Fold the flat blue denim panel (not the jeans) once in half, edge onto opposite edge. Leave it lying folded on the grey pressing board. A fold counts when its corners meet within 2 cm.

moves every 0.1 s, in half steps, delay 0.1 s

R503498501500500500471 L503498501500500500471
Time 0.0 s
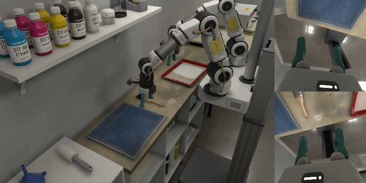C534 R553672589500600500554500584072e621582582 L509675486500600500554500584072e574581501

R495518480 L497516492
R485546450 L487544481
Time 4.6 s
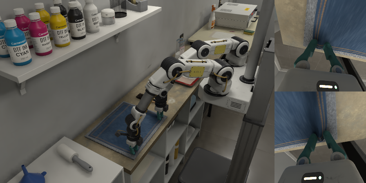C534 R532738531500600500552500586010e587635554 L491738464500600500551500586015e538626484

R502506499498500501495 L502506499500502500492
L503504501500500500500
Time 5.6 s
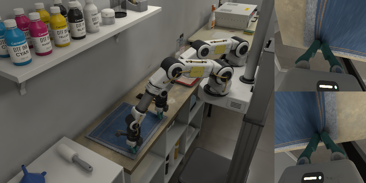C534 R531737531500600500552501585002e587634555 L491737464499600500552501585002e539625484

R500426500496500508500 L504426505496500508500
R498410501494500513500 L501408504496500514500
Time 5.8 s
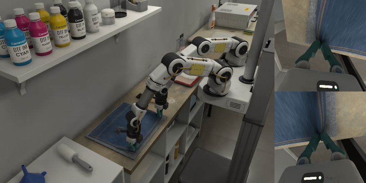C534 R531730531496600499552503585002e589625555 L491730465496600498552504585002e542616486

R496394501492500520500 L497392503494500519500
R492380503493500522500 L492380503493500522500
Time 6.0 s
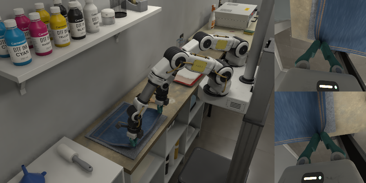C534 R530721531492600496552508585002e592616557 L491721465491600497552508585002e546608487

R492378503492500520500 L491378505492500520500
R491378503492500520500 L491376503492500520500
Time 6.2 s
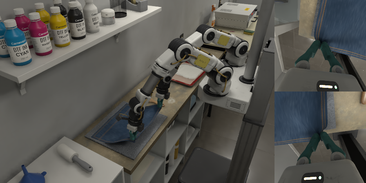C534 R529709531484598494551514585002e596607559 L490709465483598494551514585002e551599489

R491380503491500522500 L489380504493500522500
R489382506491500522500 L491382503493500524500
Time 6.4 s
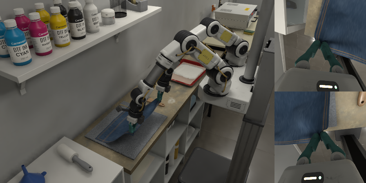C534 R528697531477597491549520585002e601599561 L489697466477597491550519585002e558593492

R491386505491500522500 L491386503493500524500
R492398503493500517500 L492396503494500519500
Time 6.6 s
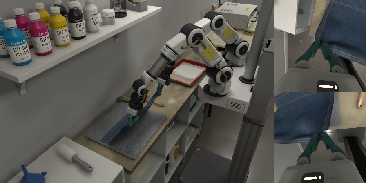C534 R527686532469594488548526584002e606594564 L488686466469594489548525584002e564587494

R494412502496500514500 L492410503495500515500
R494430502 L495428504
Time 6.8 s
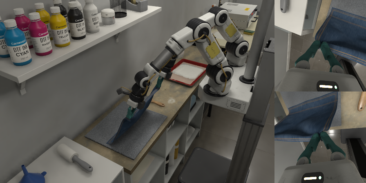C534 R526676532464592485546531583002e610590565 L487676466463592488546530584002e569584496

R497446503 L497444503
R499460503 L498458501
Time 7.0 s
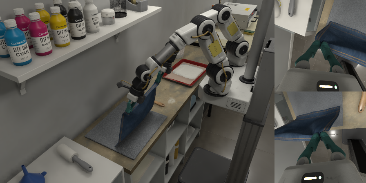C534 R526670532462591485545532583002e612589566 L486670467461591487546531583002e571583497

R501468502 L500470500
R503482501 L503482501
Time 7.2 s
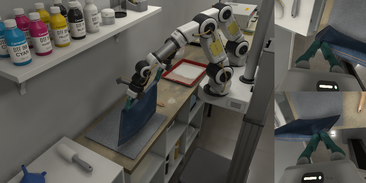C534 R525666532462591485545532583002e613588566 L486666467461591487546531583002e572582497

hold
L503496501
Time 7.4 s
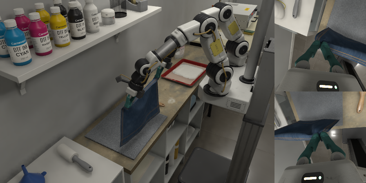C534 R525665532462591485545532583002e613588566 L486665467461591487546531583002e573582497

hold
hold
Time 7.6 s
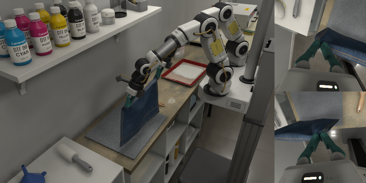C534 R525665532462591485545532583002e613588566 L486665467461591487546531583002e572582497

hold
hold
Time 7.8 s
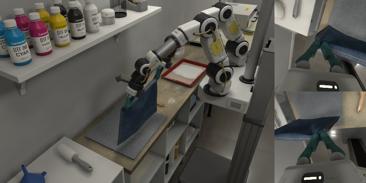C534 R525665532462591485545532583002e613588566 L486665467461591487546531583002e572582497

R504498501
L505498502
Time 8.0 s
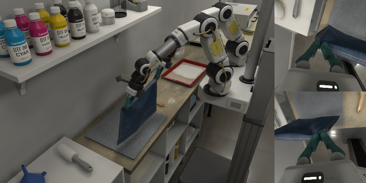C534 R525665532462591485545532583002e613588566 L486665467461591487546531583002e572582497

R504498501
hold
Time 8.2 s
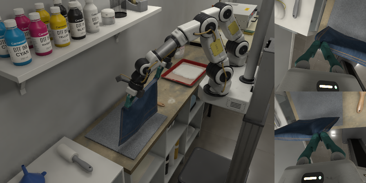C534 R525665532462591485545532583002e613588566 L486665467461591487546531583002e573582497

hold
hold
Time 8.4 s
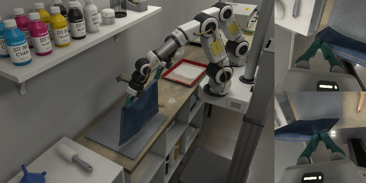C534 R525665532462591485545532583002e613588567 L486665467461591487546531583002e573582497

hold
hold
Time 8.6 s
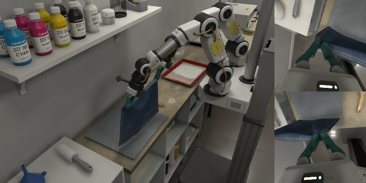C534 R525665532462591485545532583002e613588566 L486665467461591487546531583002e573582497

R482502515 L481500513503500501500
R459508527503502501500 L459506527
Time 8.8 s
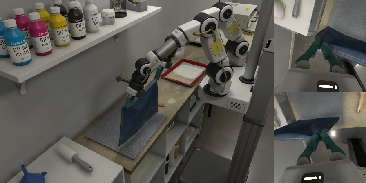C534 R525665532462591485545532583002e612588567 L486665467461591487546531583002e572582497

R438522541505502502500 L437522539505502502500
R431538544 L431538544505502502500
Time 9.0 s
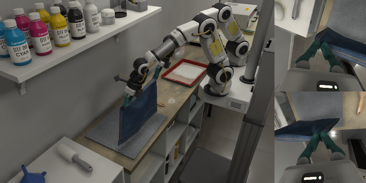C534 R520666535462592487546531583002e608591567 L481666470461591488546530584002e567585497

R427560547505500502500 L427558545505502502500
R427576547505502502500 L427574547505500502500
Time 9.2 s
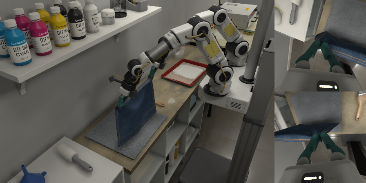C534 R513670540462592488546530584002e602596567 L474670474461592490546529584002e561589497

R427586547505502502500 L427584547505500502500
R429584544503502503500 L429586544506500504500
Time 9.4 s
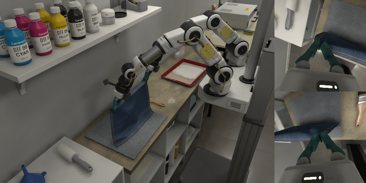C534 R506679544462592490546528584003e595604567 L466678479461592492546527585002e553596498

R431586544504500505500 L431586544
R435588544504500505500 L436586542503502503500
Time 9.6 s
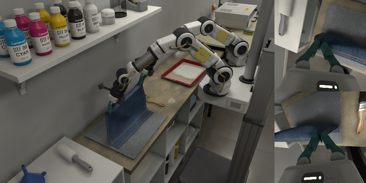C534 R500685547462592491546527584003e592608568 L461685482461592493546526585002e549599498

R446590538503500508500 L447588536503502503500
R459588529501502510500 L459588527503502501500
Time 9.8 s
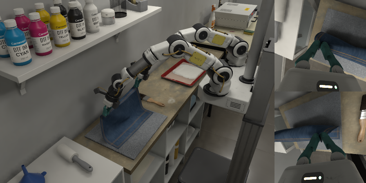C534 R492696553461592493546526585003e585624570 L452696487461592495547525585002e541612500

R480586516500502511500 L480584516502500495500
R501580504 L501578504502500487500
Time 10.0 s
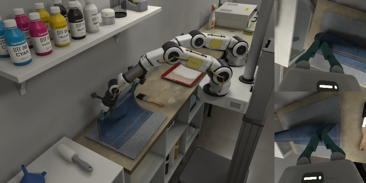C534 R488705555458590493546528585003e583631570 L448705490461592496547524585002e537620500

R530570489500500494500 L531570487502500480500
R556564474502498480500 L555564474501500474500
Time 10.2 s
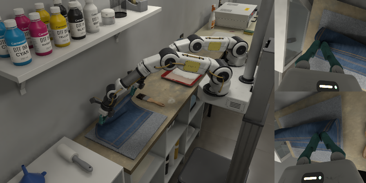C534 R488712555457590493546528584003e582634570 L449712490466594496548521585002e535626499

R574554463503498471500 L572552464502500470500
R583548458503500467500 L583548458503500465500
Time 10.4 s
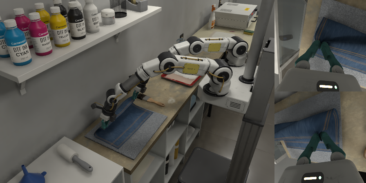C534 R492717553462592493547525585003e583635569 L453717487472596497549517585002e535627498

R587544457504500464500 L588544454504500463500
R581540459506500464500 L583542458504500464500
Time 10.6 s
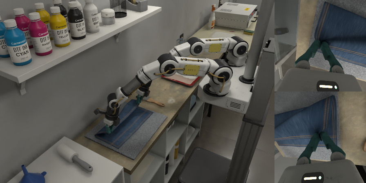C534 R502723548474597495550518585003e583636565 L462723482486599498551509585002e535629495

R556526474504500475500 L554524472504500475500
L526508489
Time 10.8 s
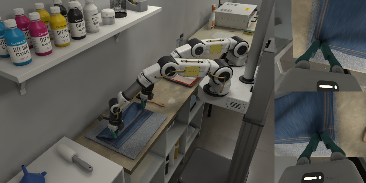C534 R509727544486599497551510585003e584638563 L469727478497600499552502585002e535631493

hold
R503498503
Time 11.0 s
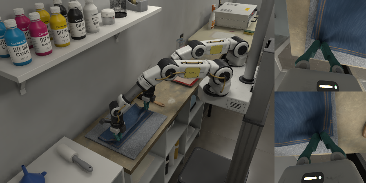C534 R510728543488599497551509585003e584638563 L471728478500600500552500585002e535631492

hold
hold
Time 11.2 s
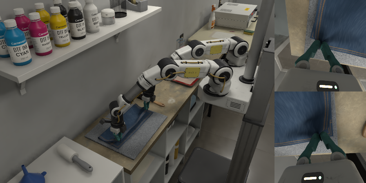C534 R510728544488599497551509585003e583638563 L471728478500600500552500585002e535631492

hold
hold
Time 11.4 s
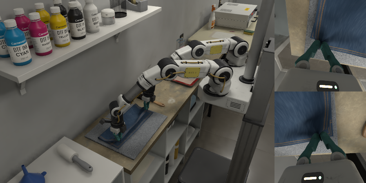C534 R510728543488599497551509585003e583638563 L471728478500600500552500585002e535631492

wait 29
R513512495506504498500 L503512501500504500500
R523526492509508497500 L501526502500508500500
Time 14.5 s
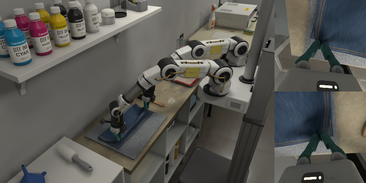C534 R510728543488599497551509585003e584639562 L471728478500600500552500585002e535632492

R530534487511510496500 L501536502500510500500
R526532489509510497500 L503534501500508500500
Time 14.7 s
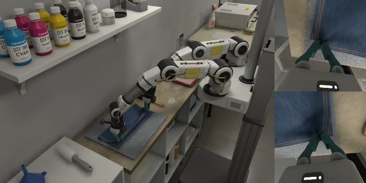C534 R513731542490599501554505584003e584641560 L471731478500600500555500584002e534635492

R523530492508506497500 L506530500
R516524497 L508522499
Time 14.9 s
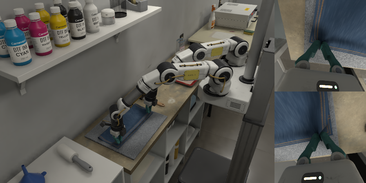C534 R515735541491600504557502582003e585643558 L471735478501600500557500582002e534638492

L506510498
hold
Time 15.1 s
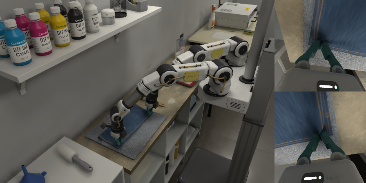C534 R516737541491599505557501582003e585644558 L471737478500600500557500582002e534639492

hold
L503498501
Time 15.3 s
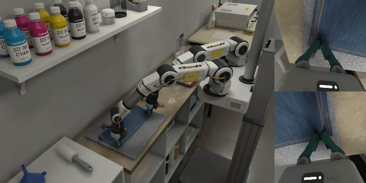C534 R516737541491599505557501582003e585644558 L471737478500600500557500582002e534639492

hold
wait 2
R504500501500500500540 L503496501501502502540
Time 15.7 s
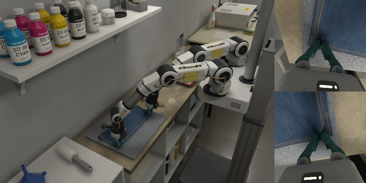C534 R516737541491599505557501582003e585644558 L471738478500600500557500582002e534639492

R504500501500500500540 L503496501501502502540
R504498501500500500540 L503498501500500500540
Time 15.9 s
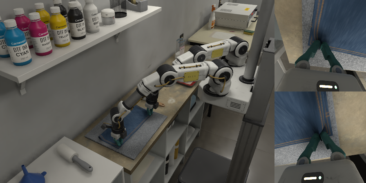C534 R516737541491599505557501582003e585644558 L471737478500600500558500582002e534639492

R503498501500500500540 L504498501500500500540
R503500501500500500532 L504498501500500500540
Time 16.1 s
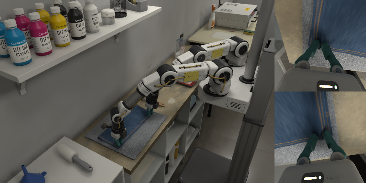C534 R516737541491599505557501582041e585644558 L471737478500600500558500582024e534639492

L504500499500500500524
R503500501
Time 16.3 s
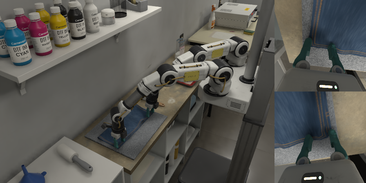C534 R516737541491599505557501582043e585644558 L471737478500600500558500582046e534639492

hold
L503500501
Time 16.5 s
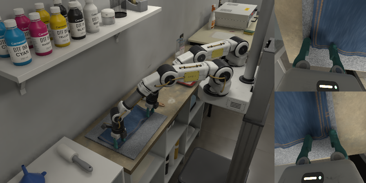C534 R516737541491600505557501582048e585644558 L471737478500600500558500582048e534639492

hold
L503498501
R503484501 L503484501
R503464501496500501500 L503464501
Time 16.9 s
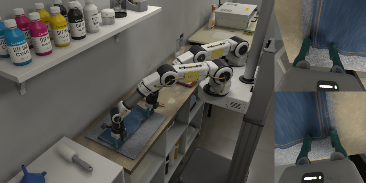C534 R516737541491600505557501582048e585643558 L471737478500600500558500582048e534639492

R502436499494500500500 L503436501499500503500
R504418501492500501500 L504416501
